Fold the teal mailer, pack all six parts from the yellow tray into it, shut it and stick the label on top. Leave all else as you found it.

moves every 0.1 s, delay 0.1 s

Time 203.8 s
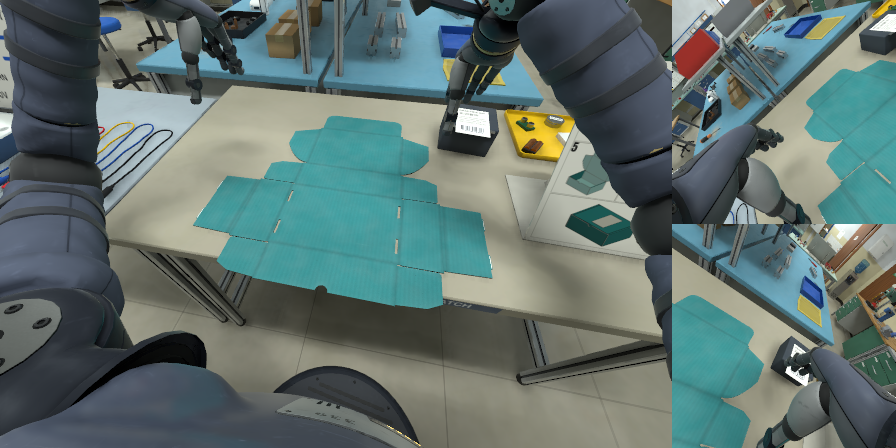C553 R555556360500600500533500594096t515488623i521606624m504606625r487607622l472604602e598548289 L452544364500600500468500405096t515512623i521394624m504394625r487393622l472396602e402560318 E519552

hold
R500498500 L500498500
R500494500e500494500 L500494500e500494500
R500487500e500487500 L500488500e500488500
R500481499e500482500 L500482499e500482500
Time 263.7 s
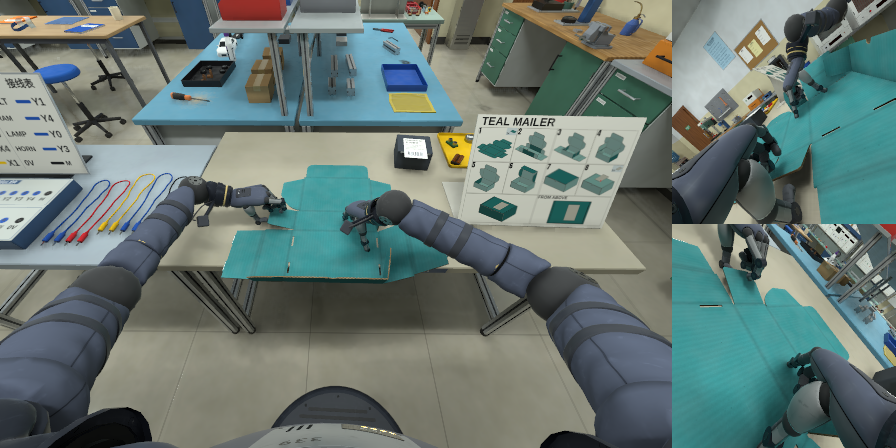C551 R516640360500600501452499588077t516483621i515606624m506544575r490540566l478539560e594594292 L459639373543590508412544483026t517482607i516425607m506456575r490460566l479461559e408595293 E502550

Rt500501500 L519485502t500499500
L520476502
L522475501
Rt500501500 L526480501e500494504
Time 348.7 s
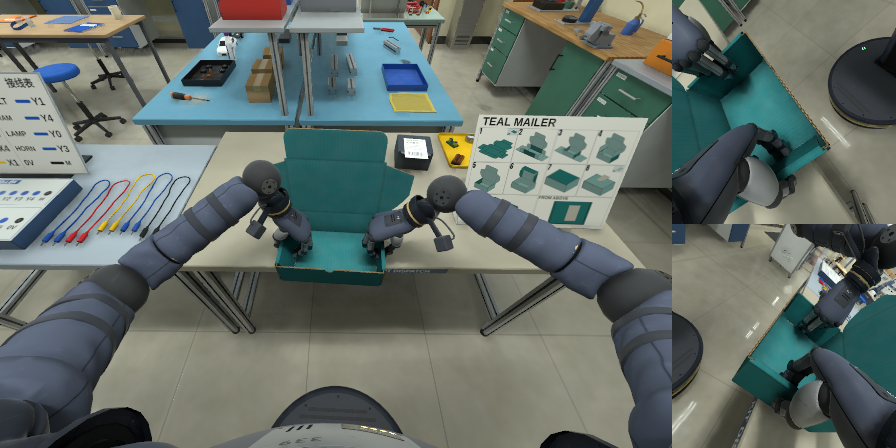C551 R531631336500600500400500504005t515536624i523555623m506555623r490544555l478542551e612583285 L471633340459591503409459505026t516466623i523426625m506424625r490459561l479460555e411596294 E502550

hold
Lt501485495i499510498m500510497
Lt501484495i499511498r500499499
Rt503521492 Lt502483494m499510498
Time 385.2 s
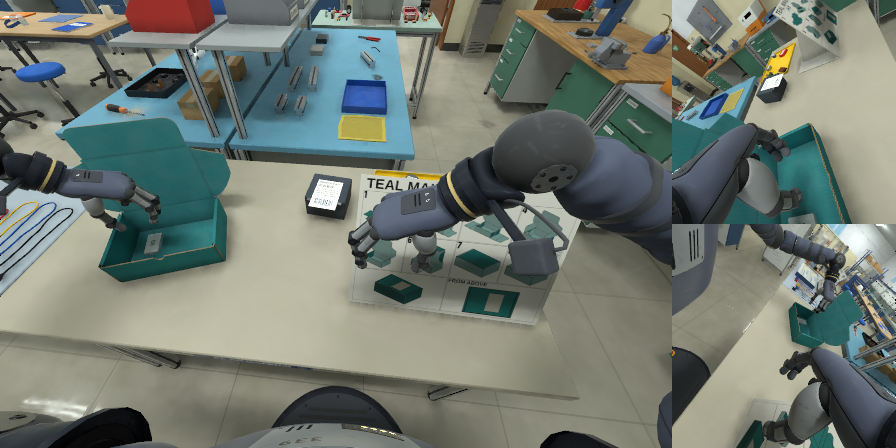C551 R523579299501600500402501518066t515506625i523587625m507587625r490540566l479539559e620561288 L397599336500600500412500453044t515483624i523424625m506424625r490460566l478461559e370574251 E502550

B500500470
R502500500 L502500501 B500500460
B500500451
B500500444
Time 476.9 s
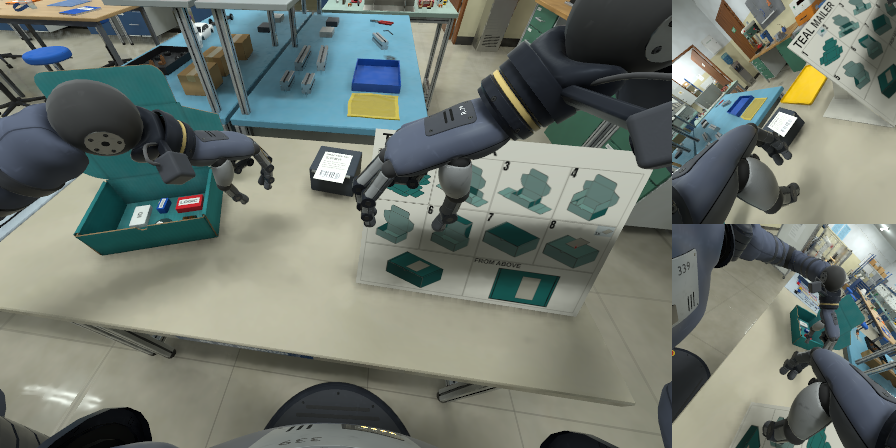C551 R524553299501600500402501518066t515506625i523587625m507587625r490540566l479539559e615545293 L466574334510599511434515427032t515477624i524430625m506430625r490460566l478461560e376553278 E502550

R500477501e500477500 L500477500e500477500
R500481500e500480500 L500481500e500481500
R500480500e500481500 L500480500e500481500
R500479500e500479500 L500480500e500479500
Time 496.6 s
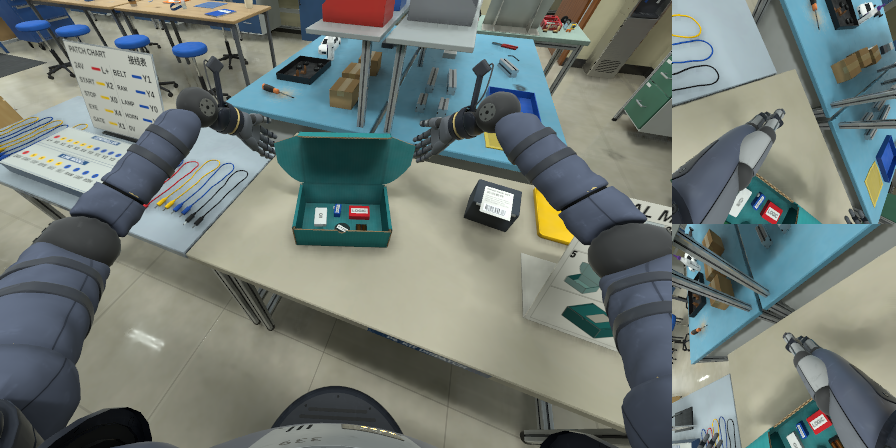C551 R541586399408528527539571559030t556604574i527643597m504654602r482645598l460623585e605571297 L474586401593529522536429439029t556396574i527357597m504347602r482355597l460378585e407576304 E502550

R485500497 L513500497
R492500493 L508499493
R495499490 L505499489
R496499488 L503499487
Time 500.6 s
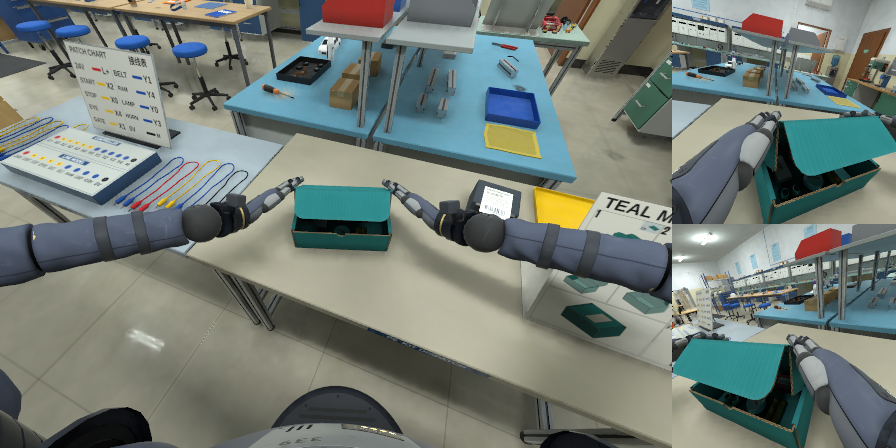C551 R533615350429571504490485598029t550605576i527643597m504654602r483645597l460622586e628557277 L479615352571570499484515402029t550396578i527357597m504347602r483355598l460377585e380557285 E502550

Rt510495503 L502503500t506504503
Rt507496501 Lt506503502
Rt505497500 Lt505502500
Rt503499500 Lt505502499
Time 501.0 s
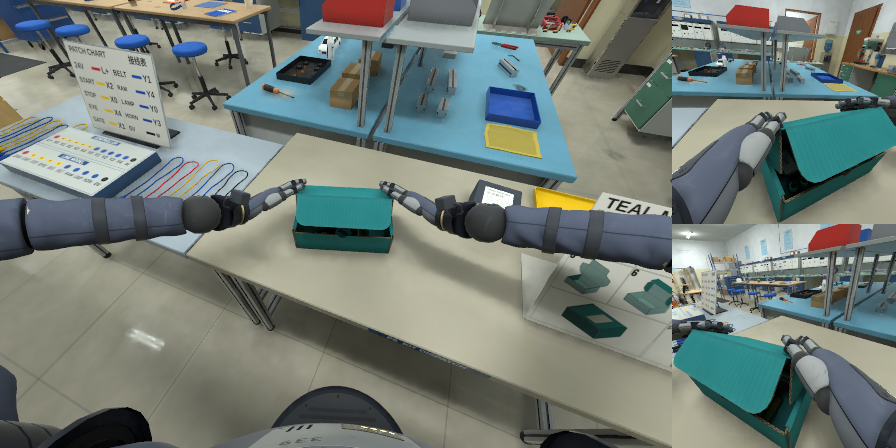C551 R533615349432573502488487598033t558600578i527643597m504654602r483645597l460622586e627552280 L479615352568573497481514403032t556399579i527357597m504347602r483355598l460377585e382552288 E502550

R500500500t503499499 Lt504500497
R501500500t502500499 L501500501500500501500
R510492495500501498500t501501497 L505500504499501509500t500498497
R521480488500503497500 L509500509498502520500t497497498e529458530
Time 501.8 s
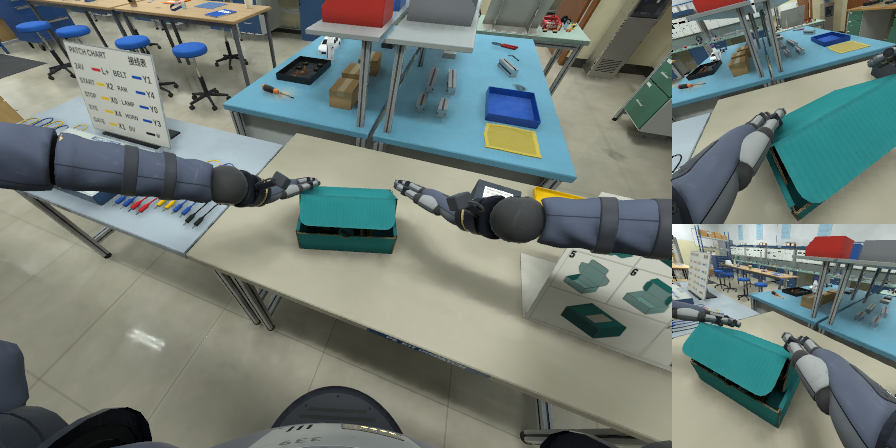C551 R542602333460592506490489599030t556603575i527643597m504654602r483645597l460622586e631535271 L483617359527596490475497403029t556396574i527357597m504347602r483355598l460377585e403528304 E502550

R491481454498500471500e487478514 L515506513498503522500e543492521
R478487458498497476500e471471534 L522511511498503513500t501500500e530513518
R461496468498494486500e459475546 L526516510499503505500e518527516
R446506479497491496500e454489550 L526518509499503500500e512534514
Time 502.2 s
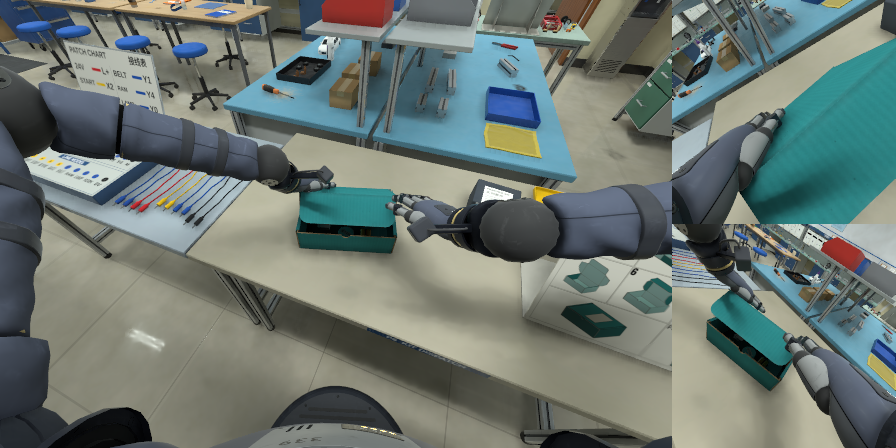C551 R531598316486599503483495598030t556604575i527643597m504654602r483645597l460622586e621525282 L492622363510599487471490405029t557396574i527357597m504347602r483355598l460377585e417531312 E502550

R445514487497491502500e455503547 L518514505500502499500t498500500e509526507
R453519492498493504500e460513539 L509508501e503512502
R469524498501495503500e471520528 Lt498500501i500501501
R485528504503498502500e484525518
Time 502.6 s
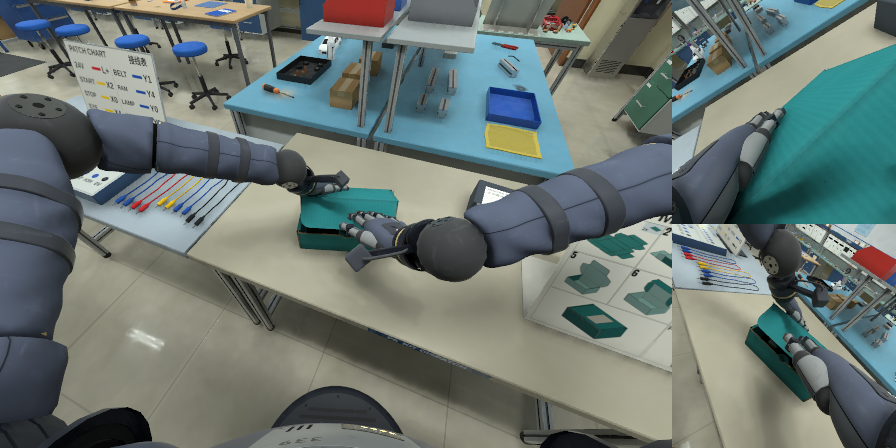C551 R515606314483599500475496597030t556604575i527643597m504654602r483645597l460622586e604529299 L496624364511599487470491405030t557396573i527356595m504347602r483355597l460377585e420537314 E502550

R496528509505499501500 Lt498500501i500501502
R501525513507500500500 L500502499t498500501
R502521514508500500500
R502517514508500499500m499501498 Lt498500500i500502502
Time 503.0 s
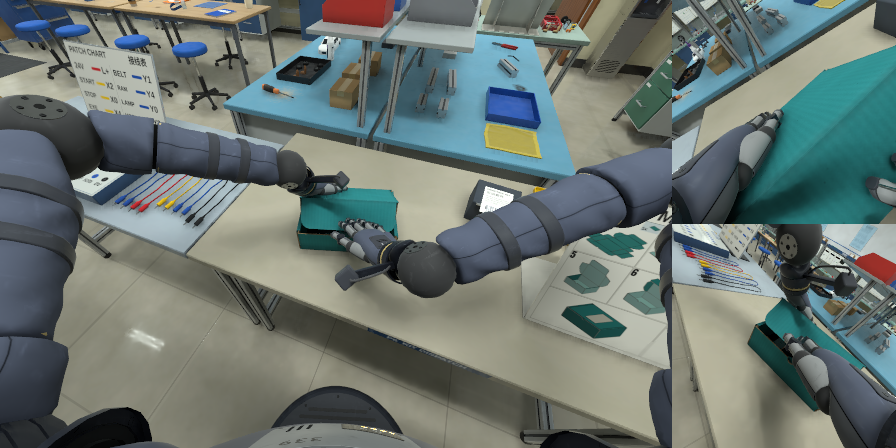C551 R514617319483598509474487596030t556604575i527643597m505653602r483645597l460622586e602540303 L496624364511599487470491405029t553396574i527356596m504347602r483355597l460377585e419537314 E502550

R502515514507500499500
R502514514506501500500m498501499e498513502
R502510510504501500500m498500500e497507502 Lt502501501i501502503
R501505505502500500500 Lt503501501
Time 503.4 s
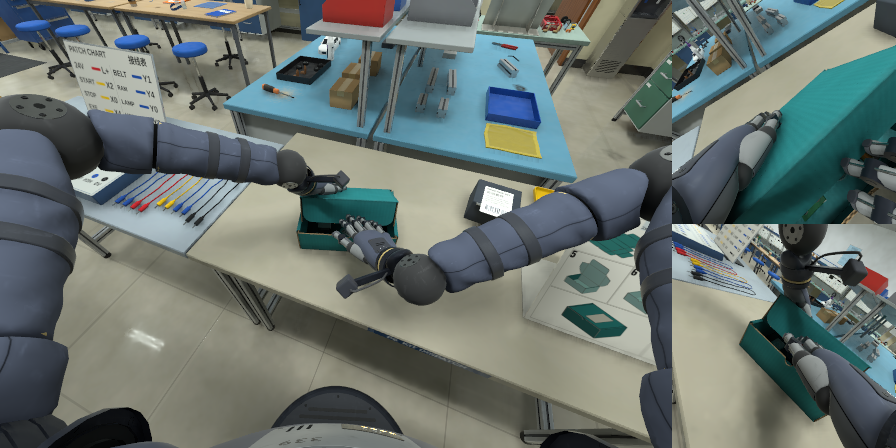C551 R515623324484597519474477594030t556604575i527643597m506654601r483645597l460622586e601546304 L496624364511599487470491405029t552396574i527356596m504347602r483355597l460377585e420538314 E502550

Rm497499501 Lt504501501
R501501501m497499501 Lt502501500i500503503
Li500504504
R503501501 L500502499499501500500t502501500i500503503
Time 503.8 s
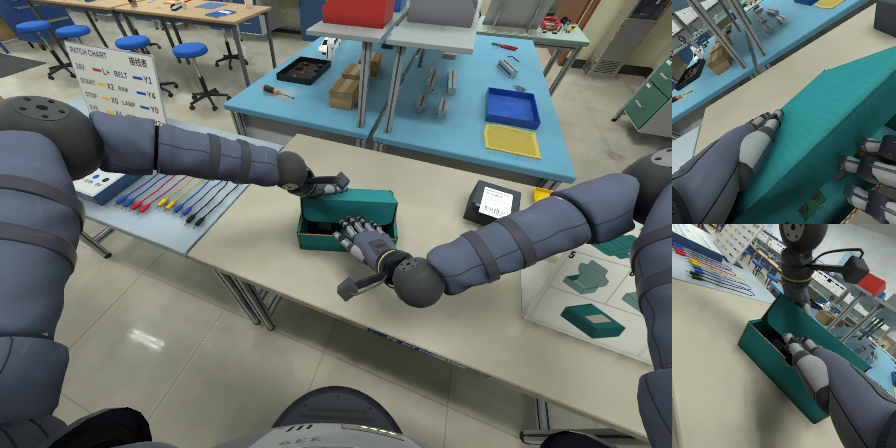C551 R515623325483597520473476593030t556604575i527643597m506653602r483645597l460622586e601546304 L496624365511599487470491405030t554396574i527356596m504347602r483355597l460377585e420538314 E502550

R506503501499500500500m496499501 Lt505502500
R506505501 L500506498504500500500t506502500
R504507500m496500500 L502511498510500500500
R501508500 L503515497514500499500t504501500
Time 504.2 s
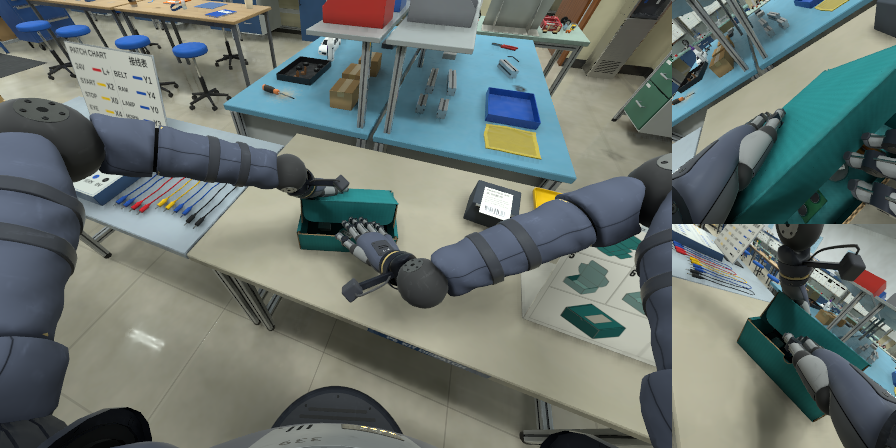C551 R516625325483597519473477593029t556604575i527643597m504651604r483645597l460622586e603548303 L496626365511599494470498404030t558397574i527357597m504347602r483355597l460377585e419540314 E502550

R500507500 L503516497515500499500
R500506499m498503497 L502517498515500499500t500500501
R501506498m499504496r499501499 L501517500515501499500t496499501i501502502
R506502492499500500500m499505495r499502498 L501516500514501500500t497499501e498527498
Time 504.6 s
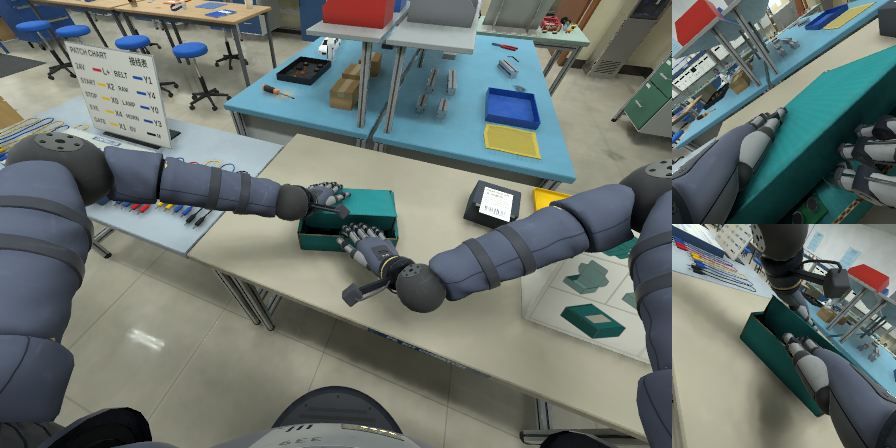C551 R517628323484597518473478594028t556604575i527643597m503651605r483644598l460622586e603550303 L497631366514597519471522407030t558397574i526357597m504347602r483355597l460377585e415551313 E502550

R512498485498500500500m500504495e518507488 L501514500511500500500
R520494483498500500500m500506493e528506480 L503512500510500500500t497499501
R527491484498500501500m500505493e534500473 L504511500509500500500i501502502
R534489489498500501500m501500499e543497462 L504510501509500499500t499500501
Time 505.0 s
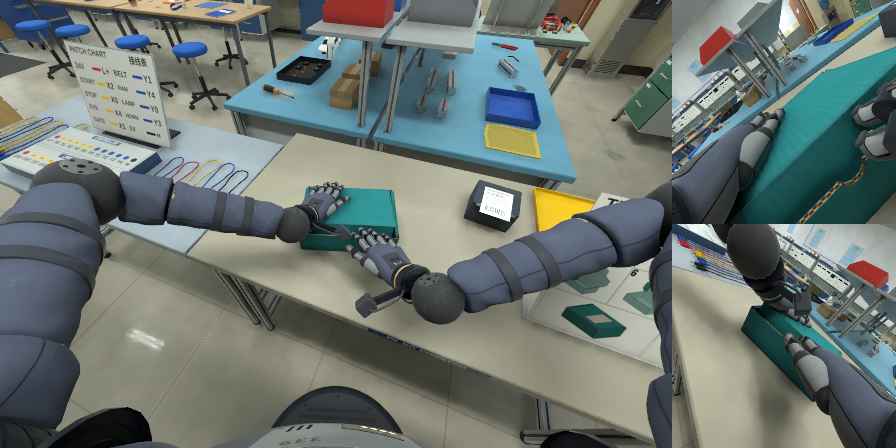C551 R526625316483597515473480594031t556604575i527643597m503656599r482645597l460622586e613551295 L498634367514593534472536411029t554396574i526356596m504347602r483355597l460377585e415559312 E502550

R541487496498500500500m501499501r500499500e548497449 L503508501509501499500t497500501
R545485501498500500500e546491442 L502507502509501500500t500500501
R546484502498500500500m501501498e540492437 L501507502509500500500
R545484502e534494436 L500505501507500500500t502501500i501502502
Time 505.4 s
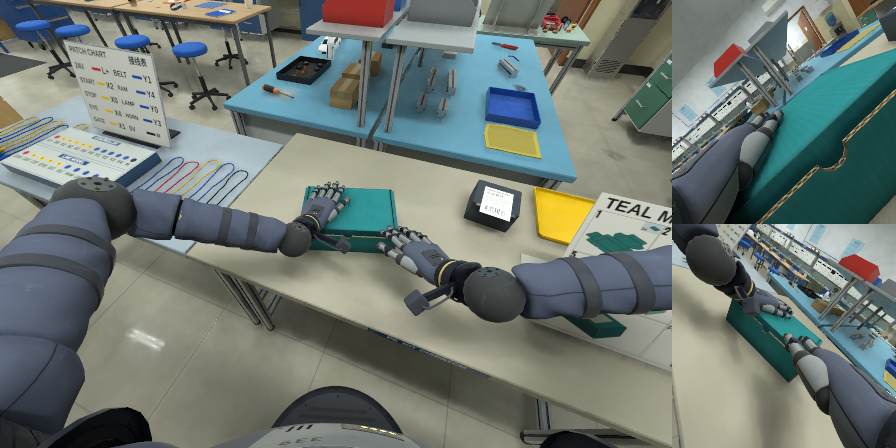C551 R543620316483598513473483595029t556604575i527643597m504653603r482644597l460622586e632549271 L499636368515588544472547416029t555396575i527357597m504347602r483355597l460377585e416566311 E502550

R543484502498500500500r500500501 Lt496499500
R529489501 L499493500499501500500t501500500
R512495501 L500480499496501501500t494498500i500501502
L500469499495500500500t503501499i500499499
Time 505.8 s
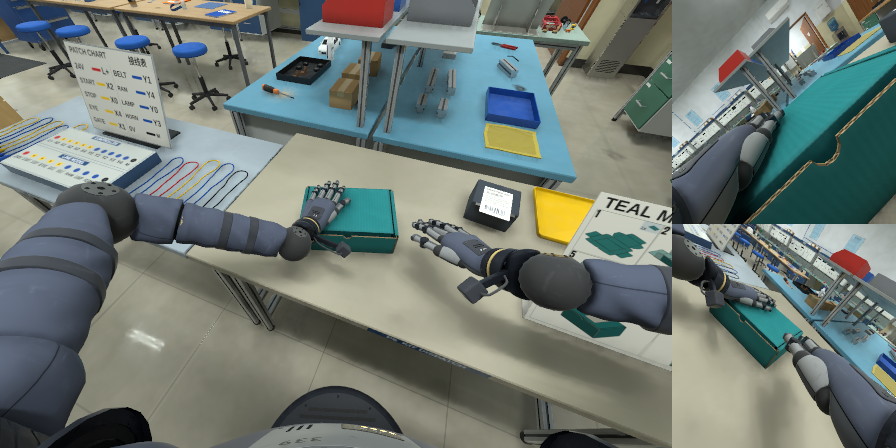C551 R555615317483598512473484595029t556604575i527643597m505651605r482644598l460622586e639547253 L499633368515589544471547416028t554396575i527359599m504347602r483355597l460377585e415564311 E502550

L499467498494500500500t500499500i499498498e493470502
Rr500500499 L500476498t503501500e497476502
L500489499t498499500e500490501
L500498500499500500500t501500500
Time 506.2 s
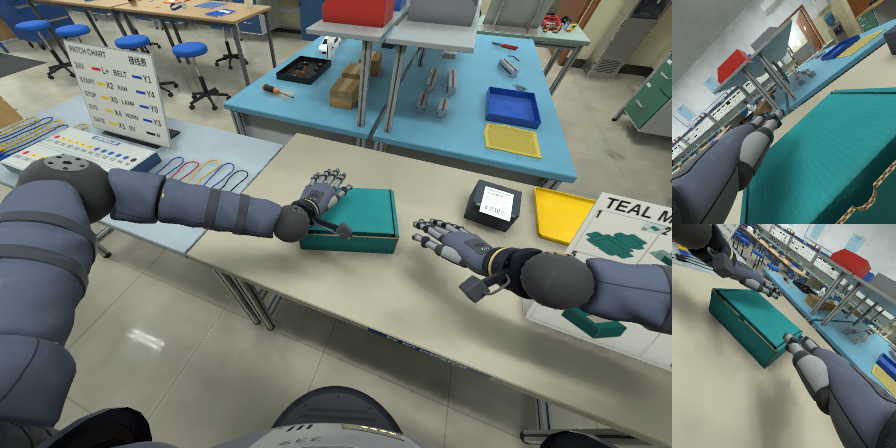C551 R555615317483598512473484595029t556604575i527643597m505651605r482644598l460622586e639547253 L499623367515591539471542414029t556396575i527357597m504347602r483355597l460377585e413555312 E502550

Rr500501500
hold
Lt497499500
hold
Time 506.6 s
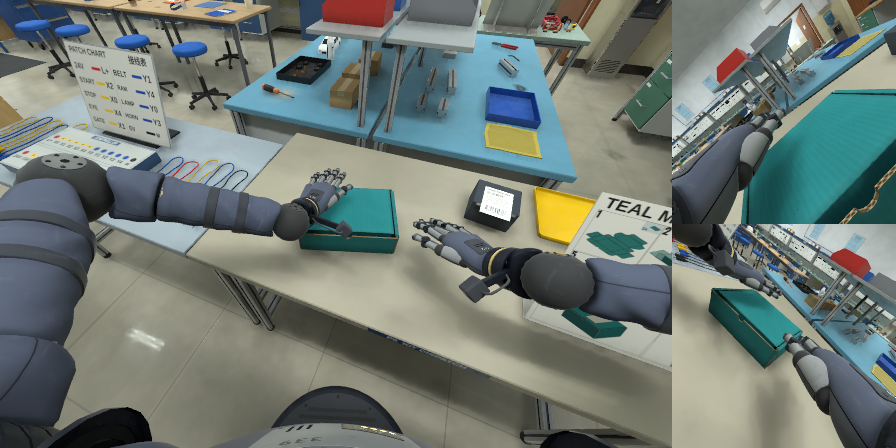C551 R556615317483598512473484595029t556604575i527643597m505651605r482645597l460622586e639547253 L499623367515591539471541414029t555396575i527357597m504347602r483355597l460377585e413555312 E502550

Lt498499500
R499500499 Lt501500500
L499499499
Lt502501500
hold
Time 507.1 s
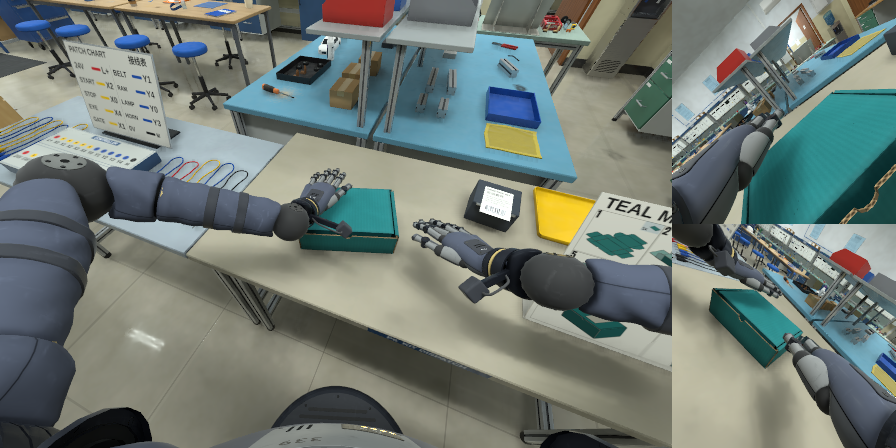C551 R555615316483598512473484595029t556604575i527643597m505651605r482645597l460622586e639547253 L499623367515591539471541414029t555396574i527357597m504347602r483355597l460377585e413555311 E502550

Lt501500500
Rt501500500i500500501m499500500
Rt514488506i499494507m500498501r500496504 Lt499500500
Rt523462524i498482517m501487510r502465521l501489509 Lt501500500
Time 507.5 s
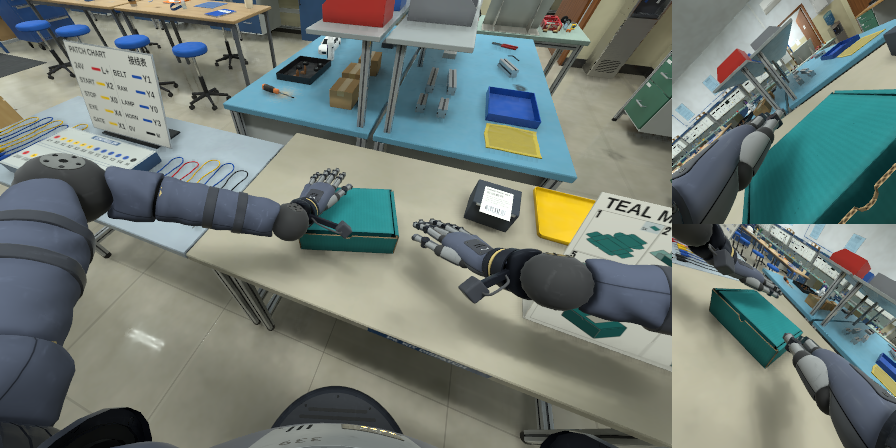C551 R555615316483598512473484595030t560601577i526642599m504649607r482644599l460622586e639547253 L499623367515591539471541414029t556396574i527357597m504347602r483355597l460377585e413555311 E502550

Rt508433540i498472521m502472515r505417513l507453519 Lt499500500
Rt470413543i498474517m502467514r507405471l516424496
Rt441421525i499484509m501472507r506438451l516434466 Lt499500500
Rt450451507i499490505r503481459l519471458
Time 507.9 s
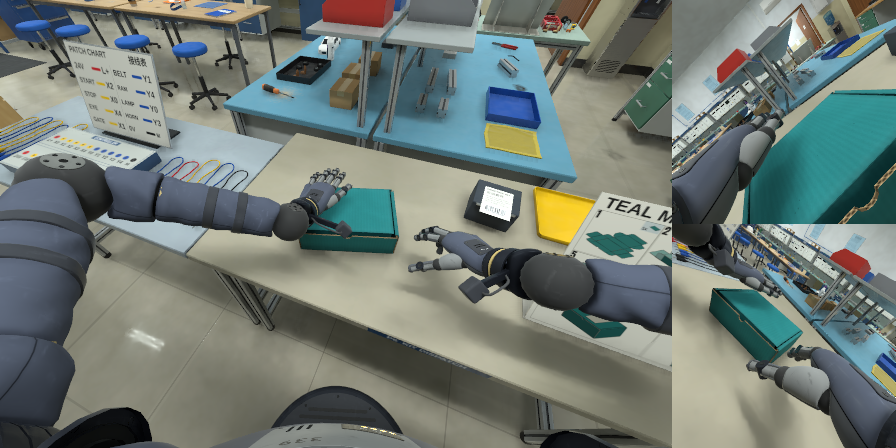C551 R555615316483598512473484595087t544511626i524612621m506613624r489542583l473543584e639547253 L499623367515591539471541414029t555396574i527357597m504347602r483355597l460377585e413555311 E502550

Rt473477498m500493501
Rr500500494
Rt496497499l501500498
Rl501500499
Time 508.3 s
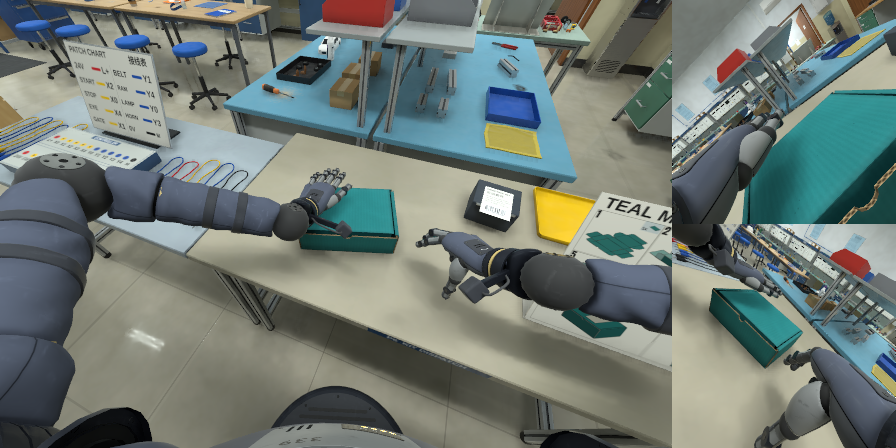C551 R555615316483598512473484595096t517489623i523606624m506606625r490540567l479539561e639547253 L499623367515591539471541414029t555396574i527357597m504347602r483355597l460377585e413555311 E502550

hold
L500500500
R501500500t500506501i500495501m500498500 L500500499
R517494509504504499500t500516501i500485501m500489500 L491495489497501500500
R537486521508510498500t500516501i500485501m500488500 L479489477494503500500
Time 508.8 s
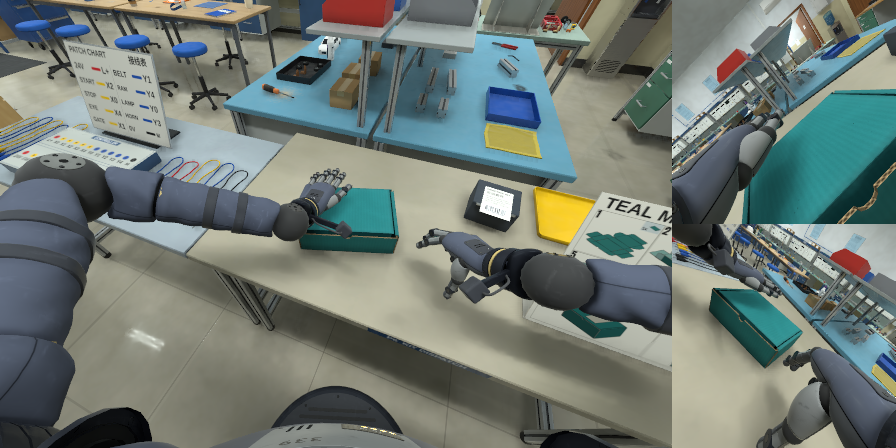C551 R558614318484598514475482595090t515495624i523599625m506602625r490540566l479539560e640547250 L497622365515592537471540413029t555396574i527357597m504347602r483355597l460377585e411554310 E502550

R549481525512514497500t499513500i500488500m500488500 L473485469492504499500e466479482
R550480525514516496500t500513500i500488500m500488500 L472486467491504499500e465477479
R547481523516520495500t500515500i500488500m500488500 L472487467491504499500e466479476
R542482522518523495500t500513500i500488500m500488500 L472488468491505500500
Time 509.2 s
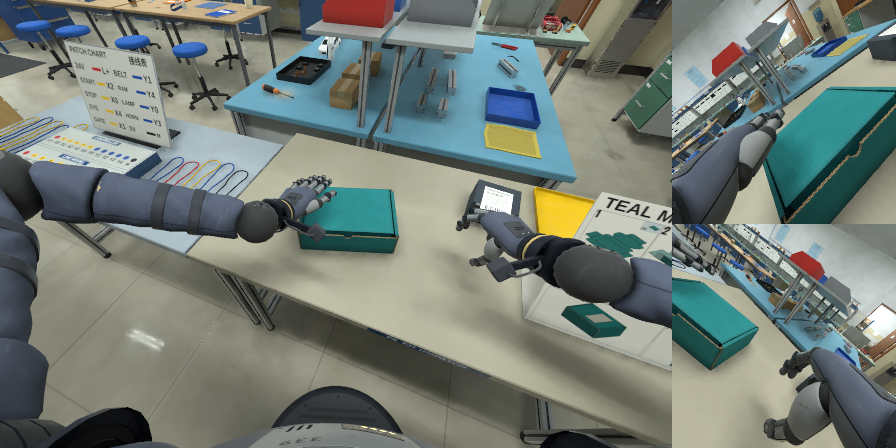C551 R579606330496593536497464593055t515514624i523581625m506586625r490540566l479539560e642549239 L486616351518595525466530411029t555396574i527357597m504347602r483355597l460377585e396545302 E502550

R534483518519523494500t500503500i500494500m500488500 L473488468490505500500
R528485514520524494500t500502500i500495500m500493500 L473487468490504499500
R526484513521524494500t500502500i500496500m500495500 L474486468491504499500e469488464
R526483515520523494500m500497500 L475486468491504500500e471494462
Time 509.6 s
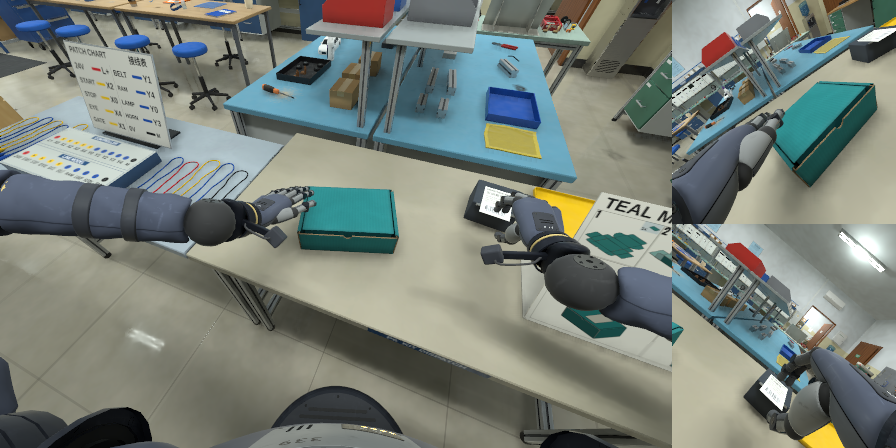C551 R594598337519579558523439575039t515520624i523573625m506575625r490540566l479539560e641549245 L474611337520597512461519410029t555396574i527357597m504347602r483355597l460377585e382539288 E502550

R518488511513516496500t500507499i500496499m500495499r500500499l500501499 L483491478494503500500e480499472
R507495505506507498500t500501500i501500500m500499500 L494497491497502500500
Ri500501500
R500501500l500500501
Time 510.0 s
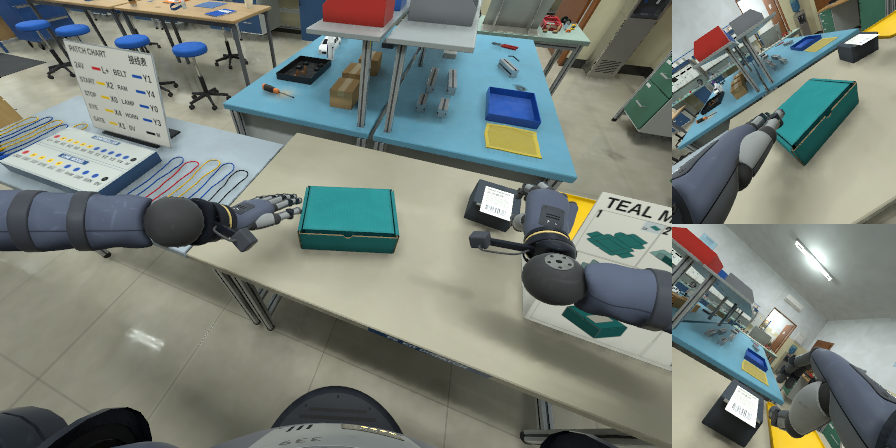C551 R600594341531570564531429563034t515523624i524571625m506572625r490540566l479539559e640550251 L470608331520598506458514410029t555396574i527357597m504347602r483355597l460377585e378538281 E502550

R499502500r500500501 L500500500
R501518506505501497500
R504540513512502494500
R506552517516502492500e483534540
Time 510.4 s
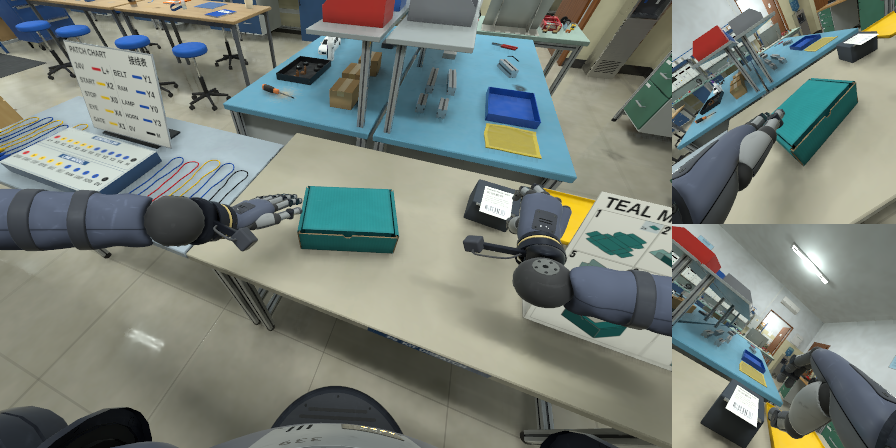C551 R601602344535563569528423557035t515522624i523572625m506572625r490540566l479539560e638553259 L470608331520598506458514410029t555396574i527357597m504347602r483355597l460377585e378538281 E502550

R507553518516502492500e481541534
R508543519511501494500e482536524
R509529521506501497500
R511517521
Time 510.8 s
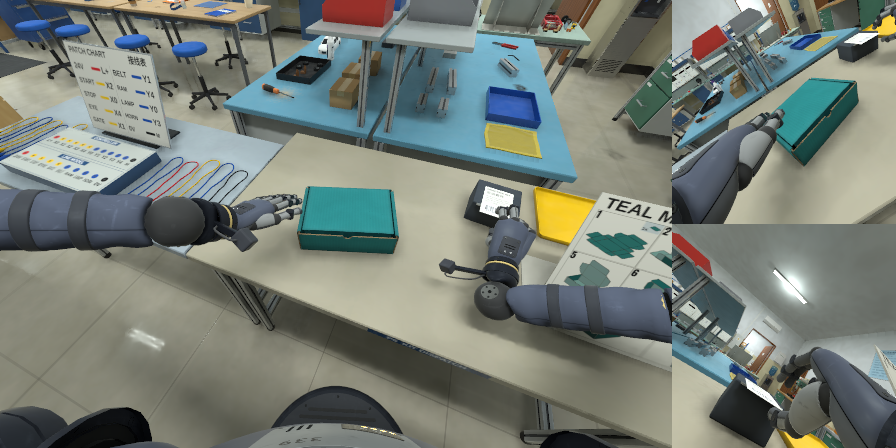C551 R604620352541547578522412542035t515522624i523572625m506572625r490540566l479539560e630568270 L470609331520598506458514410029t555396574i527357597m504347602r483355597l460377585e378538281 E502550

R511510521
R511505521
R511503520
R507500513
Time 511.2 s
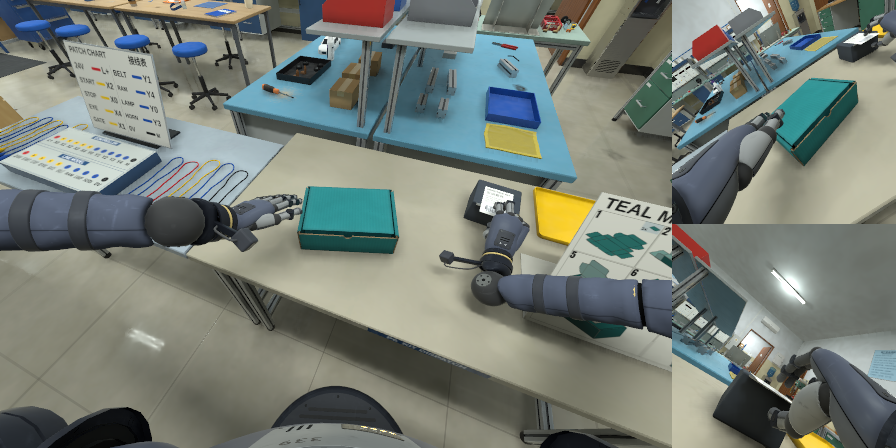C551 R609623362541547578522412542035t515522624i523572625m506572625r490540566l479539560e628570273 L470609331520598505458514410029t555396574i527357597m504347602r483355597l460377585e378538281 E502550

R503499505
hold
hold
Rt500503500i500498500m500497500
Rt500505500i500496500m500495500
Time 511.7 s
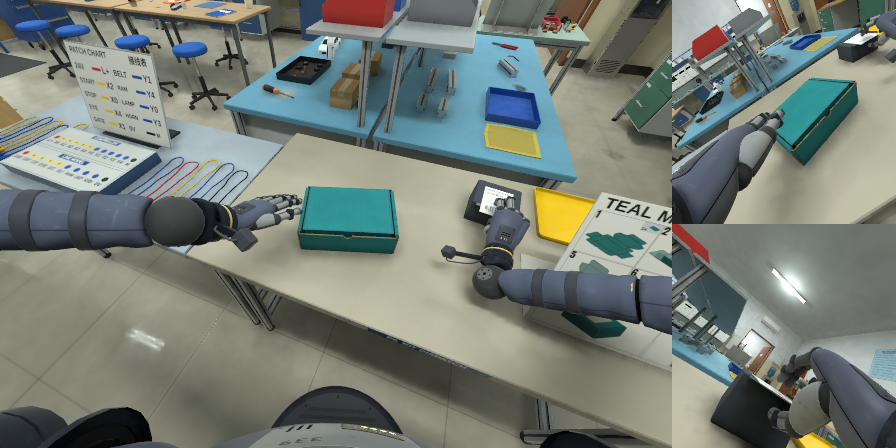C551 R610623363541547578522412542034t515523624i523572625m506572625r490540566l479539560e628570273 L470609331520598505458514410029t555396574i527357597m504347602r483355597l460377585e378538281 E502550

Rt500505500i500496500m500495500
Rt500504500i500496500m500495500
Rt500504500i500496500m500495500
Rt500504500i500496500m500495500
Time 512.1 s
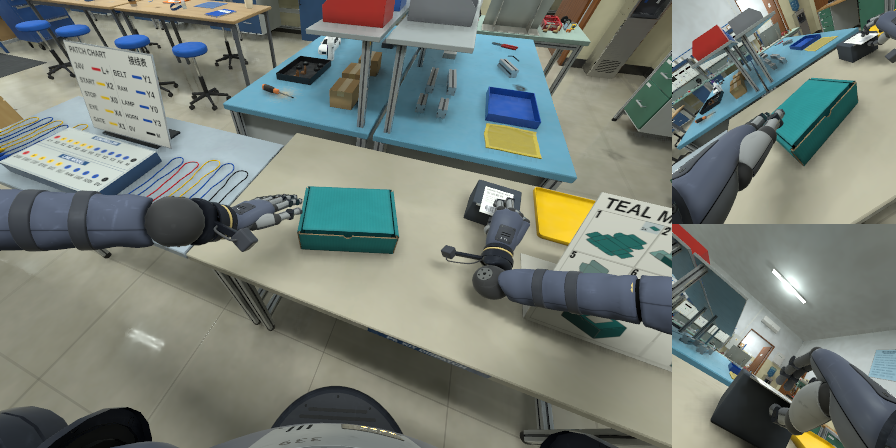C551 R610623363541547578522412542024t515528624i523567625m506566625r490540566l479539560e628570273 L470609331520598505458514410029t555396574i527357597m504347602r483355597l460377585e378538281 E502550

Rt500504500i500496500m500495500
Rt500504500i500496500m500495500
Rt500504500i500496500m500495500
Rt500504500i500496500m500495500
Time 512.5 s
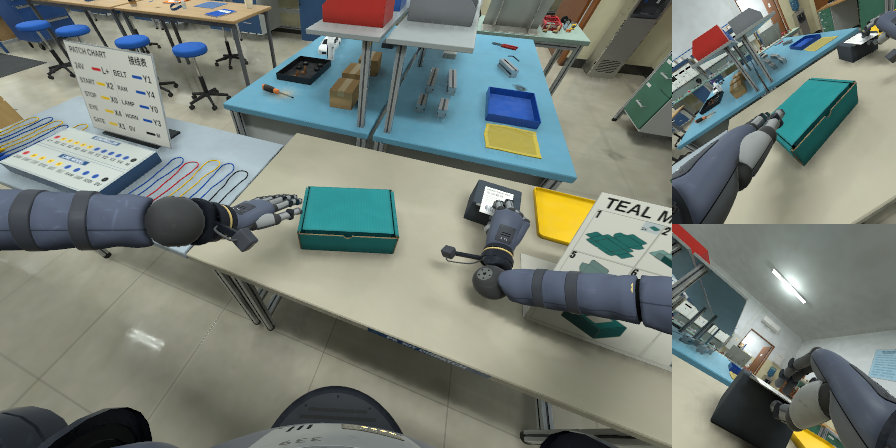C551 R610623363541547578522412542013t515533624i523562625m506559625r490540566l479539560e628570273 L470609331520598505458514410029t555396574i527357597m504347602r483355597l460377585e378538281 E502550

Rt500504500i500495500m500495500
Rt500505500i500495500m500494500
Rt500505500i500495500m500499500
Rt500505500i500495500m500500499
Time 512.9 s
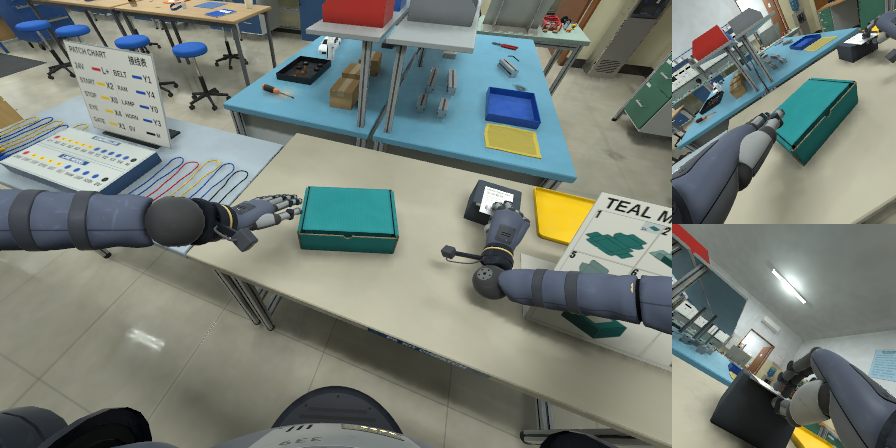C551 R610623363541547578522412542003t515537625i523556625m507555627r490540566l479539560e628570273 L470609331520598506458514410029t555396574i527357597m504347602r483355597l460377585e378538281 E502550

Rt500501500m500498499
Rt501509497i499496498m499492497r500500499l500500499
Rt502520491i498491495m499487494r500500497l500500497
Rt503528486i497487493m498484491l501500497
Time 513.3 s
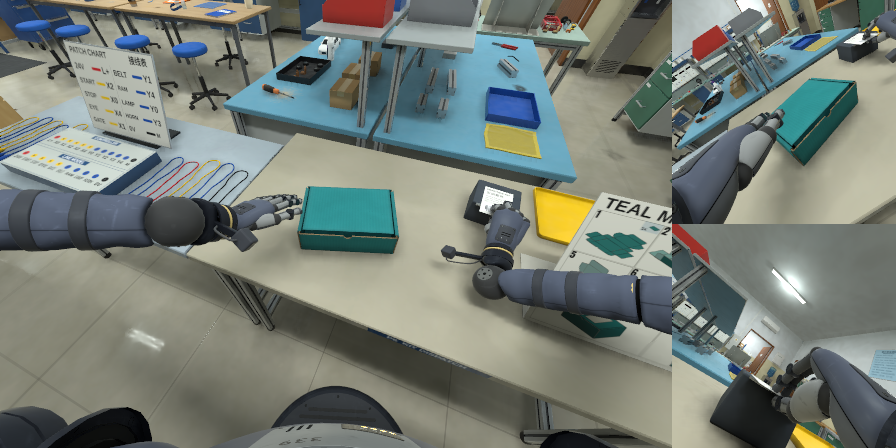C551 R610623363541547578522412541000t515542624i524554625m506554626r490540565l478539559e628570273 L470609331520598506458514410029t555396574i527357597m504347602r483355597l460377585e378538281 E502550

Rt503524488m498484491r500500497
R498501497t502523489m496483491r500500497l501501497
R496499492r500500497
R493494488r500500497l500500498
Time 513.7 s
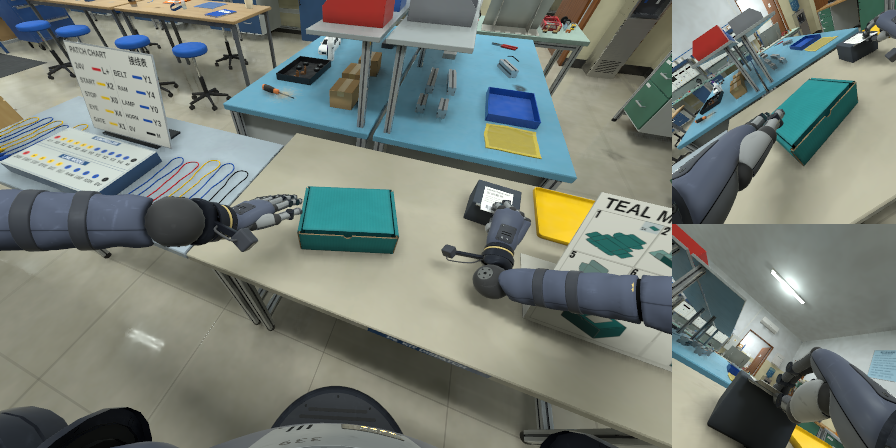C551 R610622362542547578522412541000t516543623i524553625m509554626r490540561l479540555e628569272 L470609331520598505458514410029t555396574i527357597m504347602r483355597l460377585e377538280 E502550

R491487485r500500497l500500498
R494477487e509486491
R497468491t503523489m496486492r500501498l500501498e511482488
R498464494e511482486 L500500501
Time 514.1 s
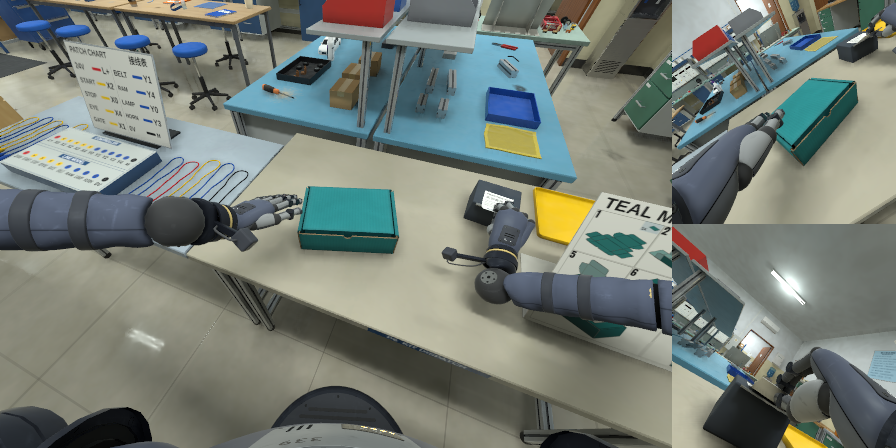C551 R607615357541547578522412542000t516543623i524553624m509552625r491540559l479540553e632564269 L470608331520598506458514410029t555396574i527357597m504347602r483355597l460377585e378538281 E502550

R497462494e510482486
R496461493r499501499l500501499
R495463494
R497476496
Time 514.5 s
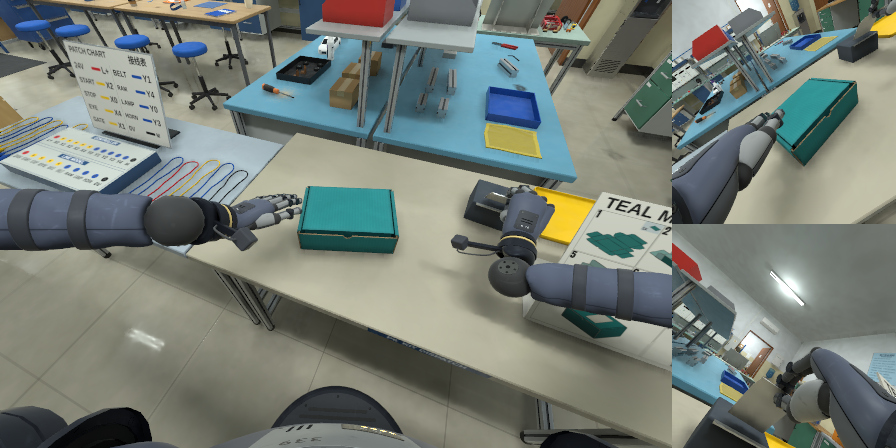C551 R606597354541548578522412542000t516543623i524553624m509552625r490541557l478542552e636557262 L470608331520598505458514410029t555396574i527357597m504347602r483355597l460377585e378538281 E502550

R499491499r500501499l500500499
hold
hold
R475501502500496500500 L500503516500512502500e505498506
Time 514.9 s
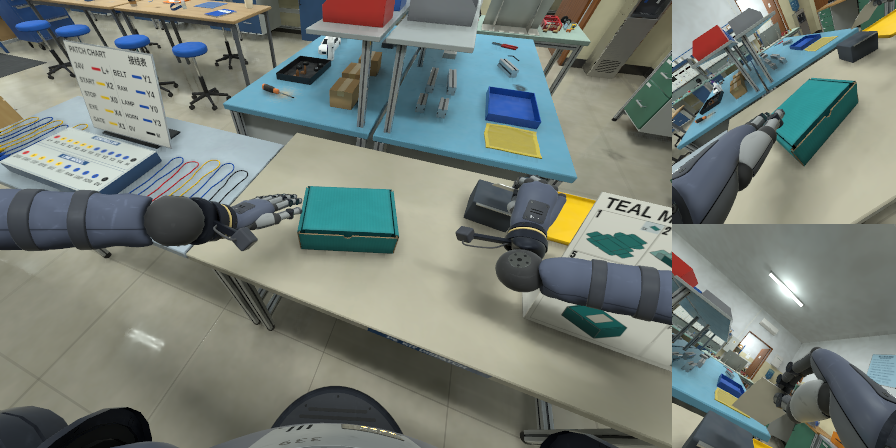C551 R605594354541547578522412542000t516543623i524553624m509552625r490542556l478542551e636557261 L470608331520598505458514410029t555396574i527357597m504347602r483355597l460377585e378538280 E502550

R452502504501493500500 L500506530501523505500e511487514
R451502505501494500500 L499505533501523504500
R464502504501495500500 L500503527501518503500
R471501501501495500500t504523489i497489496m496485491r500501500e489504518 L501501522502515503500e518482516
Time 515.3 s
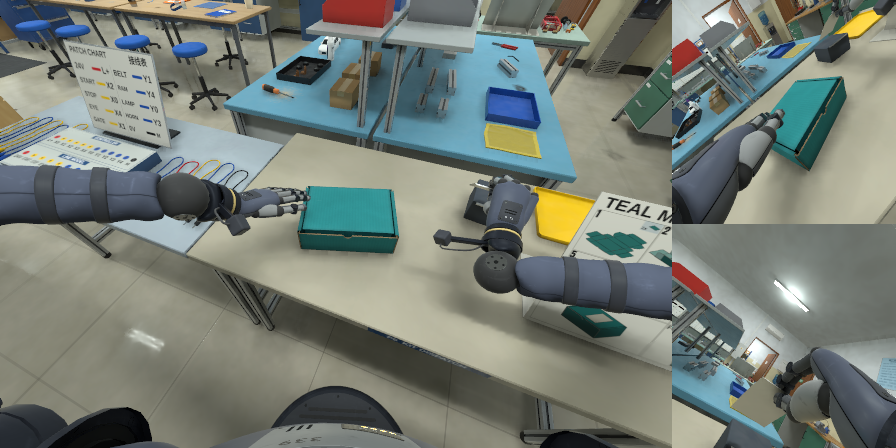C551 R589595355535547581519412543000t516543623i524553624m509552625r490542556l478542551e631560271 L470611341516599501434511426029t555396574i527357597m504347602r483355597l460377585e385530287 E502550

R471500499500495500500 L501500521502515503500e511500513
R466499501500495499500 L500502523501516503500e505521512
R461499504501495499500i498488495m499487493 L499505526501518503500e503535512
R458500505501495500500 L499506528501520503500e507538514
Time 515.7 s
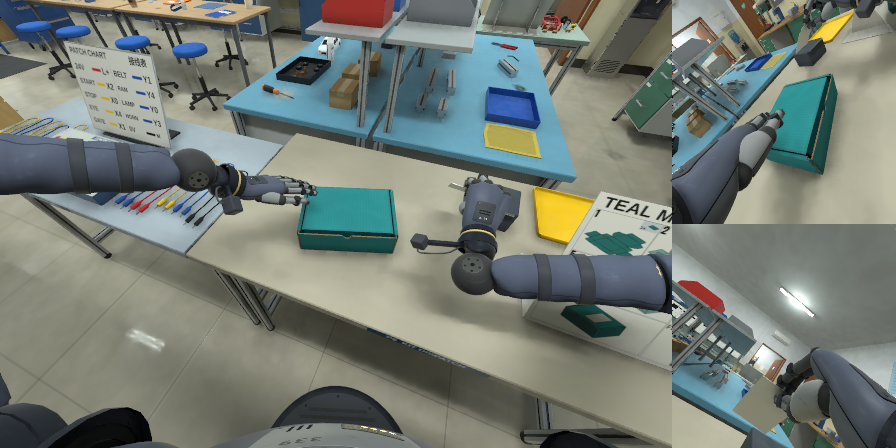C551 R572595356529545584515411543000t516543623i523553625m505551625r490543556l478542551e625563281 L470612353510599499416508446030t555396574i527357597m504347602r483355597l460377585e388537294 E502550

R452500504500494500500 L500505531502523504500
R446498502501492500500 L502504534502527505500
R443498502501492500500e466510530 L501505537502529506500
R442500503501492500500e463507530 L500506536502527505500
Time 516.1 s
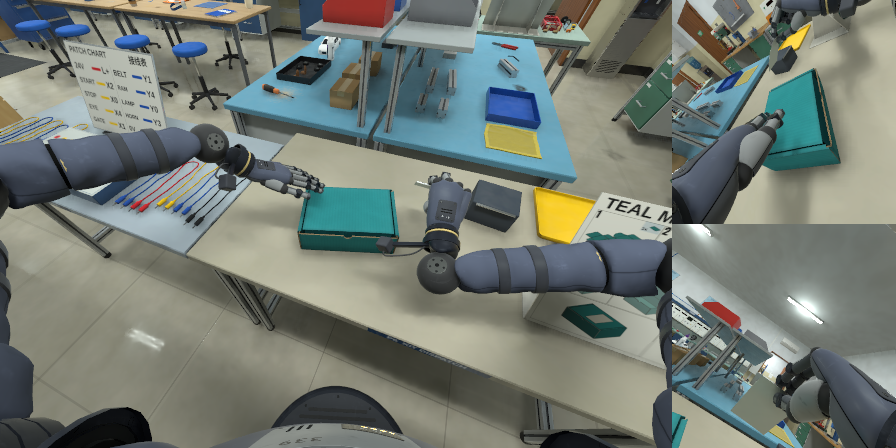C551 R549594358520545587510410543000t516542623i524553625m505551625r490543556l478542551e612567293 L470614367503600498402503482030t555396574i527357597m504347602r483355597l460377585e399549304 E502550

R441501505501491500500e462509526 L499504523502517503500
R442501504501491500500e461510522 L499501508
R442500502501492500500t502523489i496488494m500489493e460509520
R446499501501492499500e462508516
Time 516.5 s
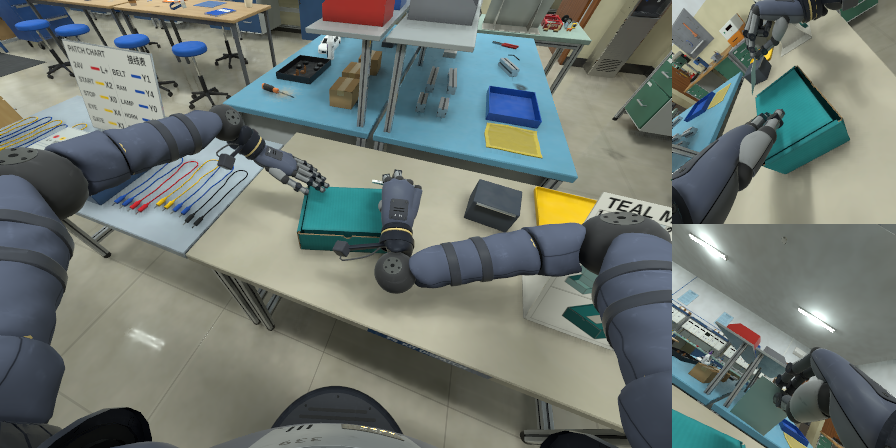C551 R527595359510543589506410543000t516542623i524553625m504551625r490543556l478542551e595571303 L470615373500600499400500497030t555396574i527357597m504347602r483355597l460377585e407551309 E502550

R466500501e477505509
R489500501500498500500e492501503
Re501499500
R502499499t501523489i498486494m503490495
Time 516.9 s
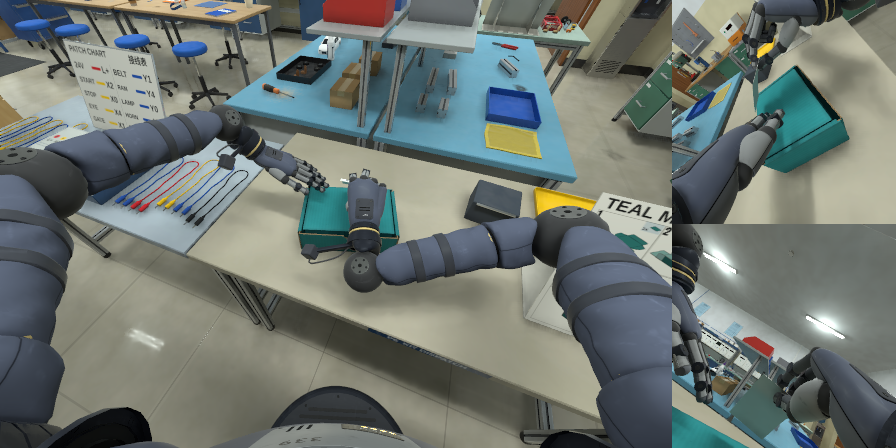C551 R515595360506543590502410543000t516543623i523554625m502550624r490543556l478542551e589572305 L470615373500600500400500497030t555396574i527357597m504347602r483355597l460377585e407551309 E502550

hold
hold
R503507500500497500500t500523489m504489493
R506515499500494500500t499519491i496489495m504490494
